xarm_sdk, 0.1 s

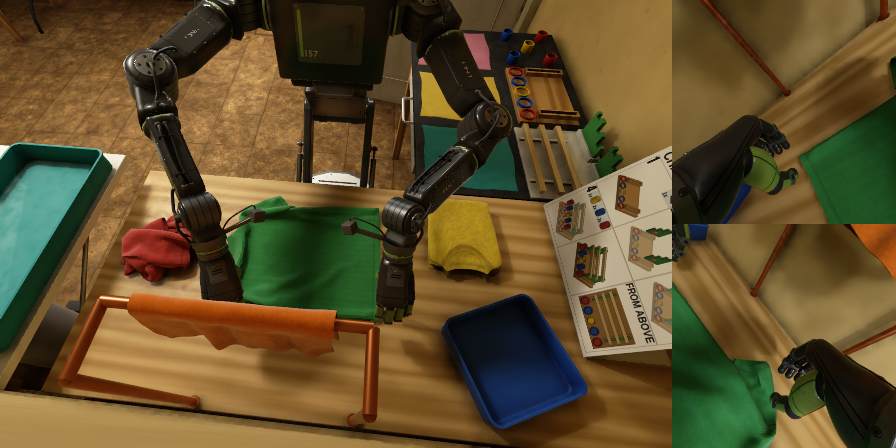R 677 -137 94, 6 3 -100, 93 37 6, 30, tips 15 24 124, 21 69 125, 4 69 125, -13 70 121, -27 72 110. L 646 173 78, 1 0 -100, -100 0 -1, 30, tips 15 -24 124, 21 -70 125, 4 -70 125, -13 -70 122, -28 -72 109. Base. Camera 894 92 812, -51 -5 -86, -10 100 0
right.set_servo_cartesian([676.6, -137.2, 94.1, 176.5, -0.1, 112.0])
right.set_gripper_position(266)
right.move_thumb(15.3, 23.9, 124.4)
right.move_index(20.8, 68.9, 125.0)
right.move_middle(4.0, 69.1, 125.3)
right.move_ring(-12.6, 69.6, 121.3)
right.move_little(-27.4, 71.8, 109.6)
left.set_servo_cartesian([646.4, 172.6, 78.2, -179.6, -0.1, -90.0])
left.set_gripper_position(269)
left.move_thumb(15.1, -24.3, 124.5)
left.move_index(20.6, -69.8, 125.3)
left.move_middle(3.9, -69.6, 124.9)
left.move_ring(-12.7, -69.7, 121.5)
left.move_little(-27.7, -71.7, 109.3)
base.move(0.0, 0.0, 0.0)

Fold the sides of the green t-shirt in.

right.set_servo_cartesian([682.3, -136.9, 88.6, 176.9, -0.3, 112.0])
right.move_thumb(15.3, 23.8, 124.2)
right.move_index(20.8, 68.8, 125.0)
right.move_middle(4.0, 68.4, 125.4)
right.move_ring(-12.2, 69.1, 121.7)
right.move_little(-27.4, 71.3, 109.3)
left.set_servo_cartesian([652.6, 172.6, 73.4, -179.9, -0.1, -90.0])
left.move_thumb(15.0, -24.4, 124.5)
left.move_index(21.2, -69.9, 125.3)
left.move_middle(4.0, -69.9, 125.3)
left.move_ring(-12.7, -69.9, 122.2)
left.move_little(-27.6, -71.8, 109.4)
base.move(22.4, 0.0, 0.0)
